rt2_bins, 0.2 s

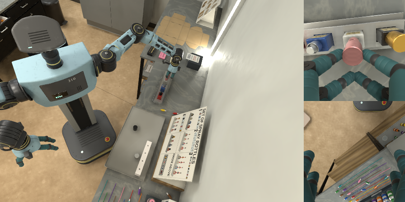R 357 -201 399, 0 0 -100, 0 100 0, 112, tips 19 -66 131, 19 66 131, -19 66 131, -19 -66 131. L 123 699 124, 1 -2 -100, -55 84 -2, 22, tips 19 17 131, 19 -22 132, -19 -5 127, -19 6 127. Base. Camera 711 15 1198, -37 35 -86, 51 85 13

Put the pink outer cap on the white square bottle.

0 128 128 128 128 128 128 0 128 128 128 128 128 128 128 128 128 128 128 128 128 128 124 128 128 128 238 128 128 128 128 128 128 128 128 128 128 128 128 128 128 128
